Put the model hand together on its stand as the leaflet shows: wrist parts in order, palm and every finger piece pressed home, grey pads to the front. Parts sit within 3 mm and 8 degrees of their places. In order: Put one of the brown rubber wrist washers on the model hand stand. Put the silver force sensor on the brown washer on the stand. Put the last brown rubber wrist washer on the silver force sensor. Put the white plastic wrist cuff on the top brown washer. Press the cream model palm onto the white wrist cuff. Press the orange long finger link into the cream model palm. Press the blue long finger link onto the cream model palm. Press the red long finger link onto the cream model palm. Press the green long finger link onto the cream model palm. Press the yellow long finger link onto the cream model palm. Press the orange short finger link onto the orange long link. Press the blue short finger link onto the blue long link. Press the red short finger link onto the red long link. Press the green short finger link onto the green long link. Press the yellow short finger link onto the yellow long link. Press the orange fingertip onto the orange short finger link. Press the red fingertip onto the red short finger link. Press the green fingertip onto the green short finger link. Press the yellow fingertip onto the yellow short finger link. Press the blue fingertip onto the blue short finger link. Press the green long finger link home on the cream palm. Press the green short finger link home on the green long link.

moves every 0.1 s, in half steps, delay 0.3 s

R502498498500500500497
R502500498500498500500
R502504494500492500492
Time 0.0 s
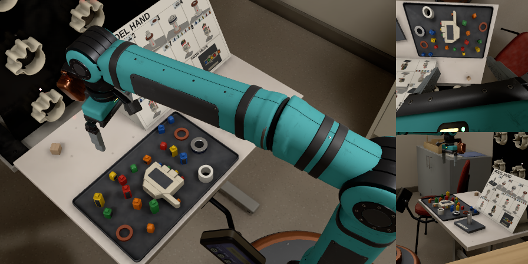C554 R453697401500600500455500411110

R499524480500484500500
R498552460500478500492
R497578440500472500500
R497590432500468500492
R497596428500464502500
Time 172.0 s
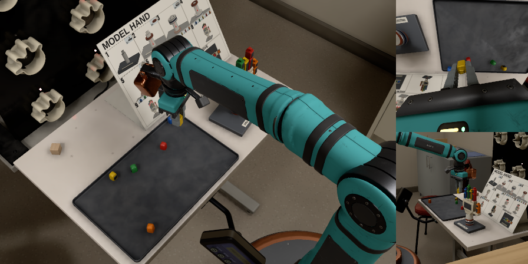C554 R488730433499600500458500409018

R562448547500452500500
R566448549500452498500
R568446551500452498500
R570446551500452498500
R570446551502452500500
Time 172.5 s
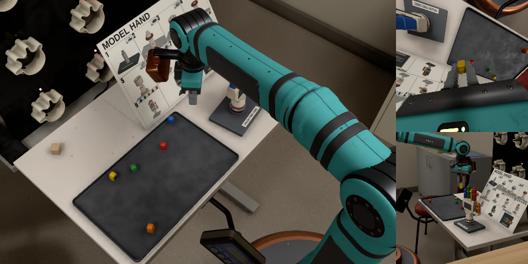C554 R500716443499600500498500400018

R570446553502452500500
R570448553500452498500
R570448553500452498500
R568452551500452498500
R564456549502452500500
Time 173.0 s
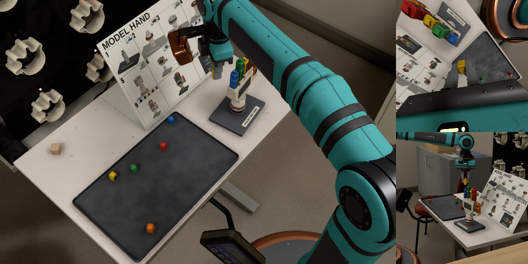C554 R514706454499600500531500405018

R556474542502452500500
R546494536502452498500
R533520525500454498500
R523536515500460498500
R512540505500472500500
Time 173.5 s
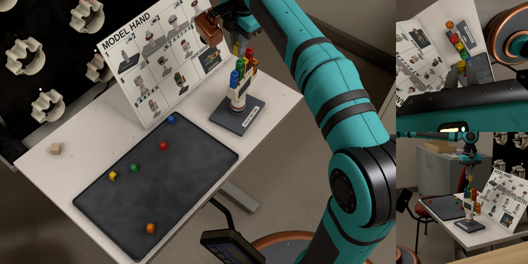C554 R528696465499600500563501423018

R506536498500484500500
R502524496500492500500
R502514498
R500506498
hold
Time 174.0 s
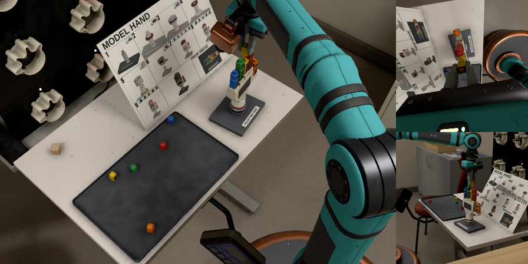C554 R533703469500600500582500442018

hold
hold
R502500498502500500500
R502504498
R502506498
R500506498
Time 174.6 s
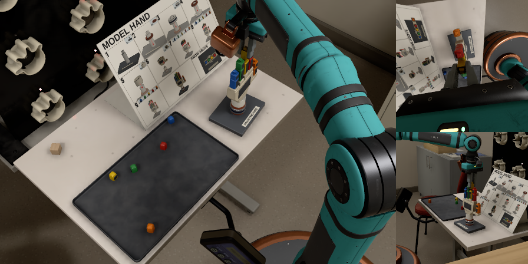C554 R533706469500600499583500444018

R500508498
R500508498
R502510496
R502508496
R500506498
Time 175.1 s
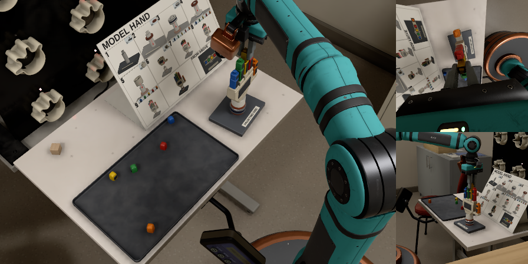C554 R533707469500600500583500444018

R500506498
R500504498
R500500498
R502498498
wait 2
R502498498502500500515
R500498498502500500510
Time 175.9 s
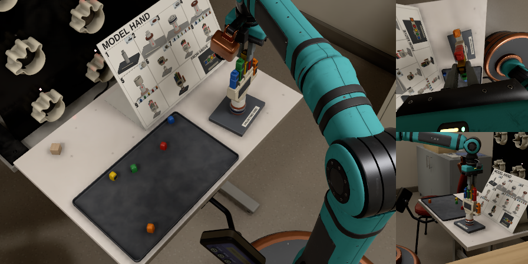C554 R533709469500600500583500444018

hold
hold
hold
hold
R502480496
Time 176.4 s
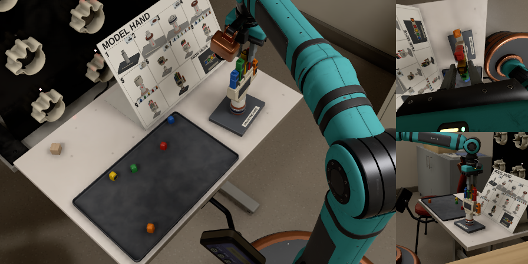C554 R533709469500600501583500444028

R500460494
R493432482500496500500
R481418467500492500500
R461448438500488500500
R444494414500486500500
R436536399498488500500
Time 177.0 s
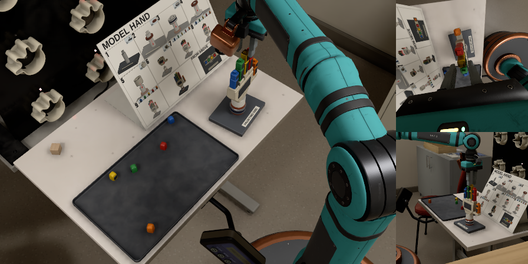C554 R532702468500600501583500445028

R435550395500488500500
R435558395500490502500
R435560395500488502500
R435560395498488502500
R435560395498488500500
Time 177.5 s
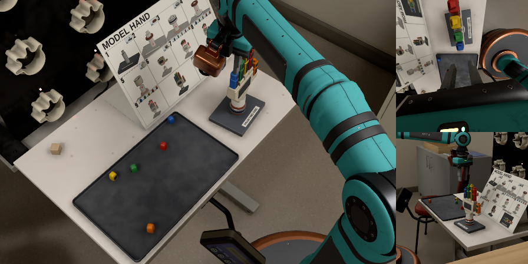C554 R520703449501600501588500453028

R433560397498490500500
R433560397498490502500
R432562399498490502500
R432562401500488502500
R430562401500488502500
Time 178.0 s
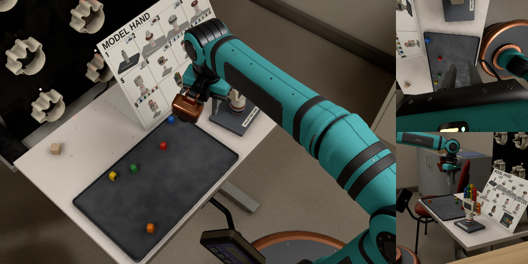C554 R505717426501600501592499460028

R428560401498488502500
R428560399498490502500
R428560399498490502500
R431562397498488502500
R437564395498488502500
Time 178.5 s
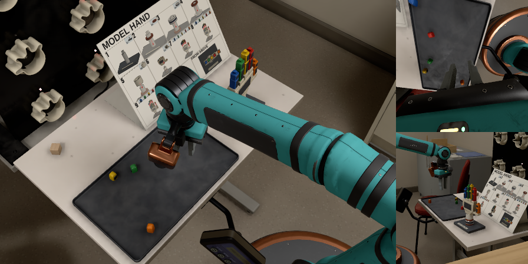C554 R489730405501600501595500468028

R439564393498488502500
R443564392498490502500
R450566406498490502500
R461568424498490502500
R476558453
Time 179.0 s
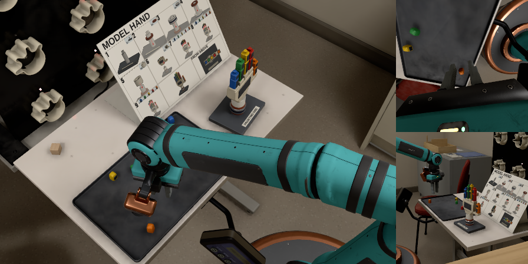C554 R475744382500600501597500476028

R489544476498496500500
hold
R500510498
hold
hold
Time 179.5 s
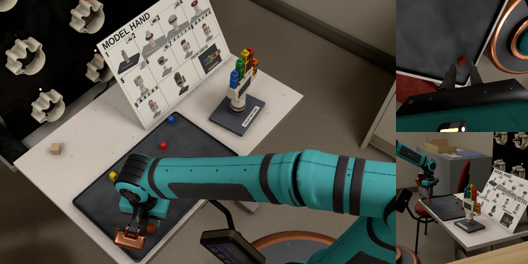C554 R468757370500600500598500481028

hold
hold
hold
R502498500
R502498502
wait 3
R502512500
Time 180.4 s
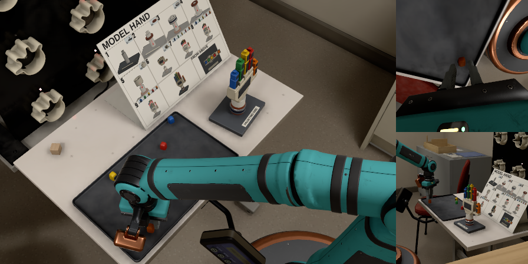C554 R468758370500600500598500481028

R502524500
R502534500500498500500
R502530500
R502522500
R502514498
hold
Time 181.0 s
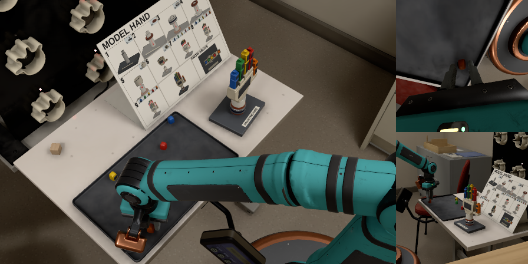C554 R468762370500600500598500482028

hold
hold
R500498500500500500481
hold
hold
